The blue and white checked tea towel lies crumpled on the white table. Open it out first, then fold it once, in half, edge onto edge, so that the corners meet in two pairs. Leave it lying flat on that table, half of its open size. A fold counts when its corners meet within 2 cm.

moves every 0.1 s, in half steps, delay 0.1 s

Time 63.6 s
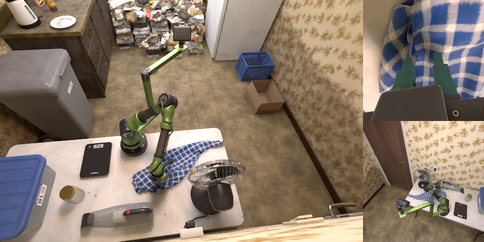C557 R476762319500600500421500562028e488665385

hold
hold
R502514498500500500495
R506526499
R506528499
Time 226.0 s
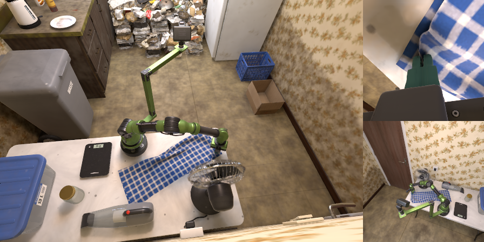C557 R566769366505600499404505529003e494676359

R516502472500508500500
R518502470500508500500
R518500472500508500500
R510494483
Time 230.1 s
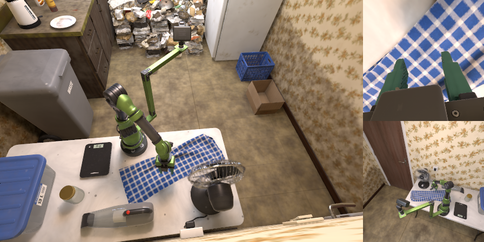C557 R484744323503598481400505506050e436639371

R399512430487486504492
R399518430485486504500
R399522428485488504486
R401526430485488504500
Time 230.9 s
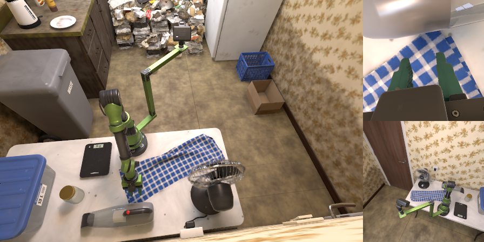C557 R447752297505594465401501489036e433639366

hold
hold
hold
hold
hold
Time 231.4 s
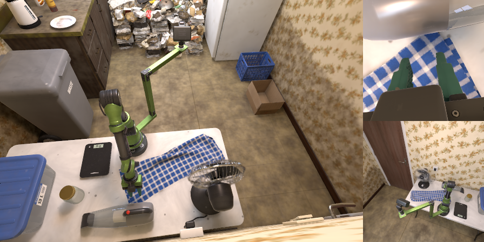C557 R447752296504593464401500489036e433639366

R502500498
hold
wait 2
R497524492
R496548481500500500503
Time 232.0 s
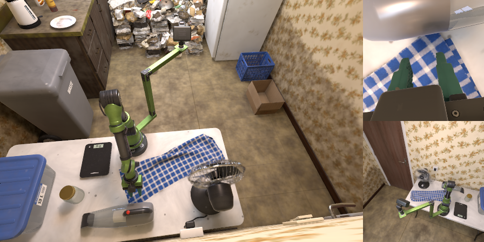C557 R447752296504593464401500489036e433639364

R497556477
R497552477
R498546482
R500538486
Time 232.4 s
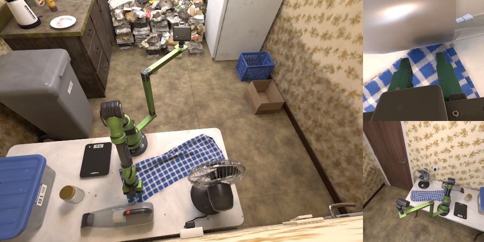C557 R447762292504593465401500488037e436642352

R501526490
R501518492
R501510496500498500497
R500508500500498500490
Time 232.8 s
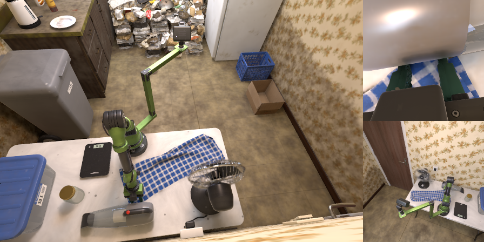C557 R447768289504593464401500489039e439646345

hold
hold
R500508502502500498490
hold
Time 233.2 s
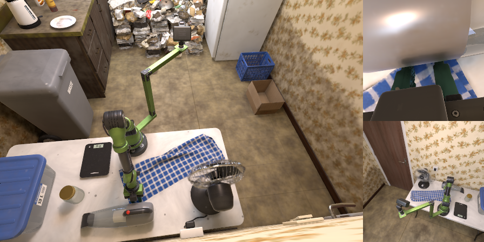C557 R447768289504593464401499488029e439646345

hold
R502508502500500500490
R502508502500500500490
R501508504500500500495
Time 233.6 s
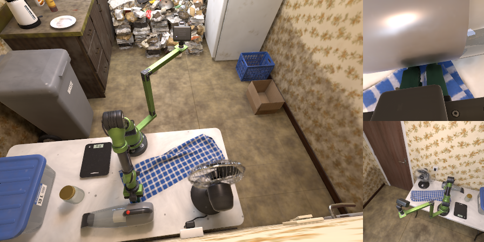C557 R446768289504593464401500488011e439646345

R501508504502500498495
R501508504502500498495
hold
hold
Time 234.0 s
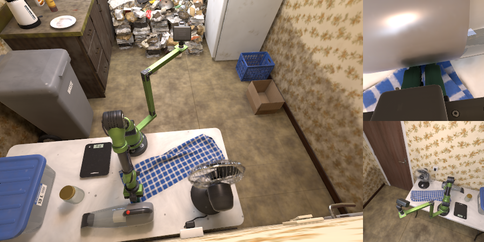C557 R447768289504593464401500488004e439646345

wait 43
R501504504
R501484510
R502462518
R505448525
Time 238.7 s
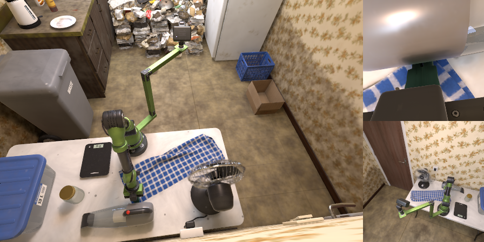C557 R447766290504593464401500488003e437643350

R506452527
R505470519
hold
hold
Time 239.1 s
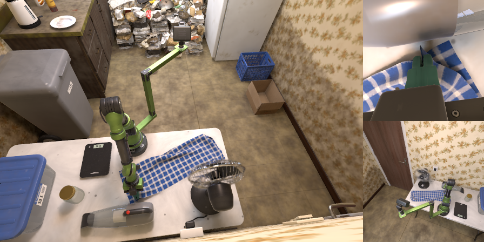C557 R448758295505593464401500488003e434640359

hold
hold
R503480510500512498500
R503458523501522496500
R499454524501526496500
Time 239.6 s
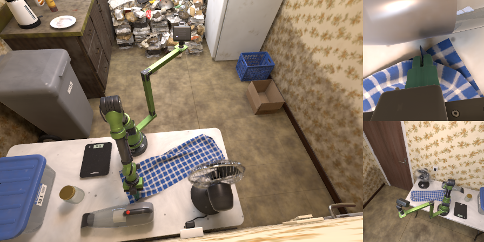C557 R448755296503593464400501493003e434639365

R492464517501522496500
R481484505501514496500
R476500495
R483506494
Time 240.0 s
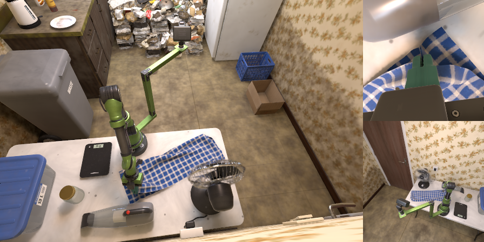C557 R446749299501593464400504506003e432638371

hold
hold
hold
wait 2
R495500495
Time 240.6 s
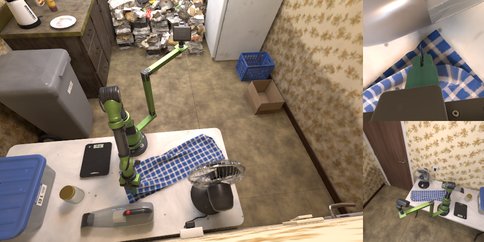C557 R444750298501593464400504507003e432639370

R489502490
R486506488
R487506488
R493502493
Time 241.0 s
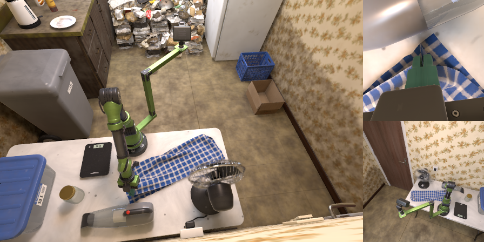C557 R441751296501593465400504507003e432639368

hold
hold
R500500500
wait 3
R496518497
R492536497
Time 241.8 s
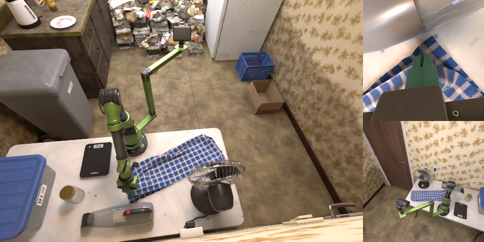C557 R441752295501593464400504507003e432639366

R490544497
R490540497
R492536499
R496532499
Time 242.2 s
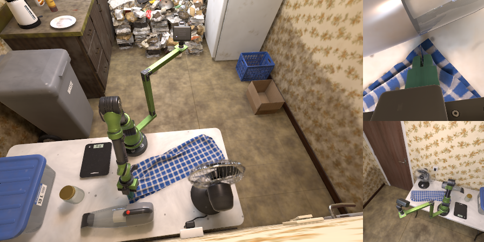C557 R439760295501593464400504507003e434640359

R496530499
R496528497
R498518500
hold
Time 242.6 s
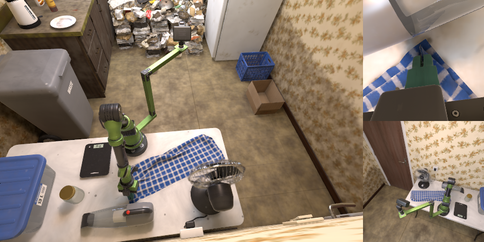C557 R439766295502593464400504507003e435643351

R500500500
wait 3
R507500493
R512500487500500502529
R510500489
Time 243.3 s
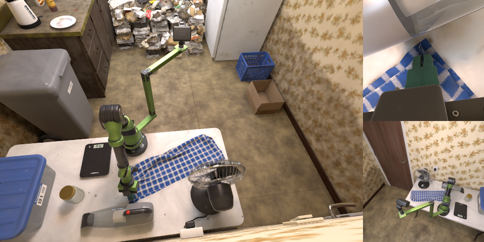C557 R439766294502593464400504507003e436643350

hold
hold
hold
hold
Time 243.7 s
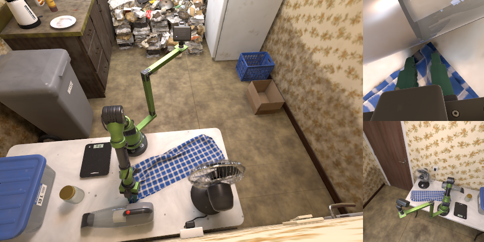C557 R440766293501593464400503507032e438644350

R500496502
R501476508
R500454516
R502444518
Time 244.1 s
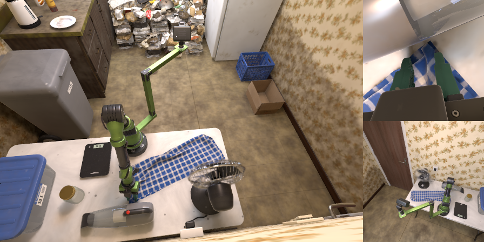C557 R440762294501593464400503507032e436641356

R502442516
R502442514
R502446514
R501466508
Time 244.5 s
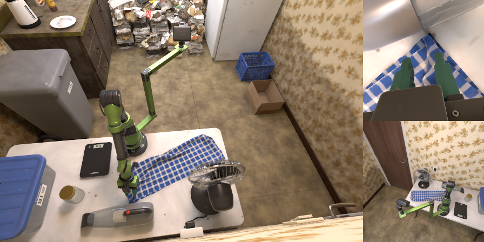C557 R441750297501593464400503507032e431638371

hold
hold
hold
R505504509502514500495
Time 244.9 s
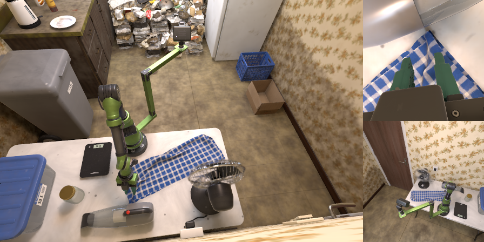C557 R441747298501593464400503507032e430638373

R508506517502528502490
R509508521502534502500
R509508519502536502484
R509508519504536503500
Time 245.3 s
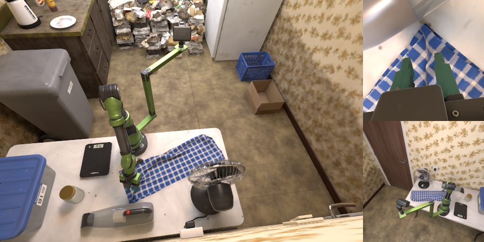C557 R442749302491594466404501529020e431638372

R509508519503536505490
R509508521503536505500
R509508521502534502497
R509508521502534502500
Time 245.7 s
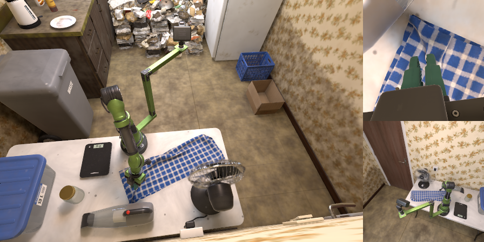C557 R444750306481594471414498550005e433639370

R509508523504536503495
R511508524504536503500
R511508520502532502500
R506506513502520502500
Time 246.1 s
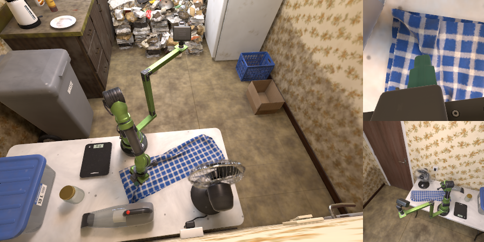C557 R446752311472594480431495572000e436639367

hold
hold
hold
R492520467495500505500
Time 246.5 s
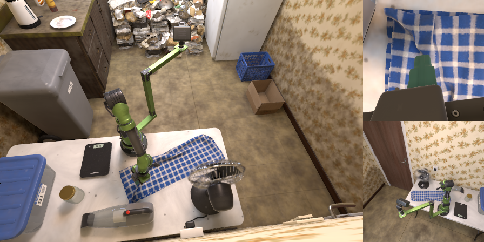C557 R447752312471594481434495575000e437639366

R484540439493500509500
R485548445495500507500e532522428
R492546467495498503500
R496544483
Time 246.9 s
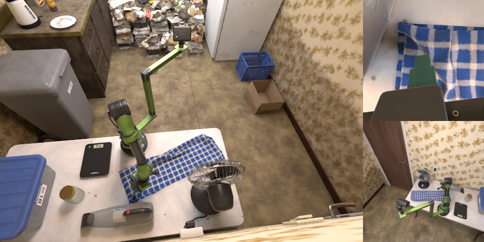C557 R444761302467592477434494575000e444644352

R499540496
R500530500
R500522502500500500515
R495510505
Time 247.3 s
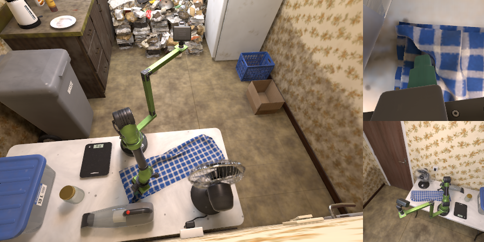C557 R444768301467591477433495574000e447646348

R490504511500500500530
R486504512
R488504514500500500540
R488504514500500500526
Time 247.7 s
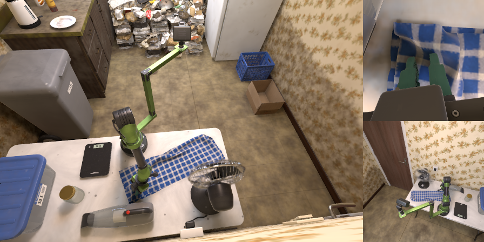C557 R442768303467591476433495575026e447646348

R488504514502500502527
R488504514502500502500
R488504513502500500517
R486504516502500500500
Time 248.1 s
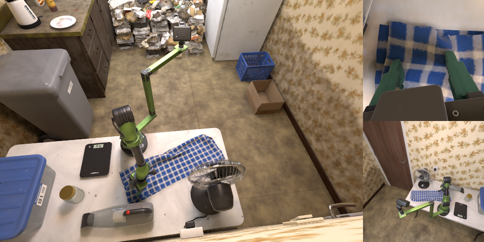C557 R440768306467591476434495575074e446645350

R486504514502500500516
R486504516502500502500
R488504513
R490504511
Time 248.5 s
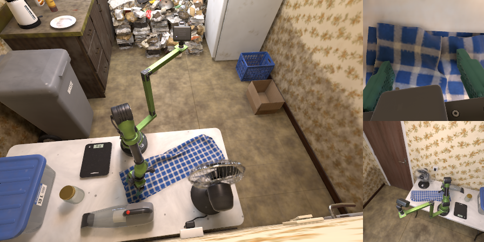C557 R438768308467591476434496575090e446644352

R493496505
R497462504
R502430502502500502490
R503432506502500500485
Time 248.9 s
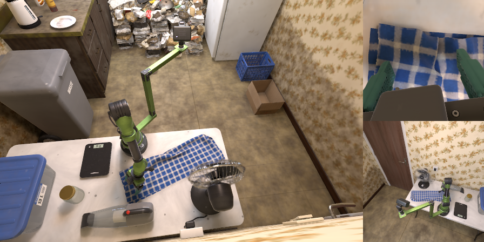C557 R437760309467591476434495575090e440641359

R505454511502500500467
R509472511
R511480512500500500460
R511484512500500500464
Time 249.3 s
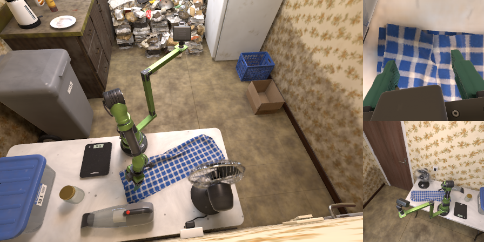C557 R439753312467591477433495574062e435639368

R508486513
R505490509
R502496502
hold
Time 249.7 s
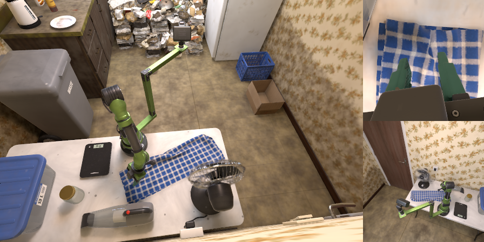C557 R440750313467591477434495575040e434639370

hold
R484524486508496487519
R469546474516492474528
R470554472514494472500
R479550479509496479500
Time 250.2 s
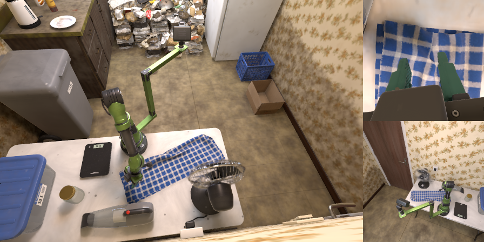C557 R436757310478596483431497572051e435640363

R487548488
R494546497
R500536500
R502524500500500500506
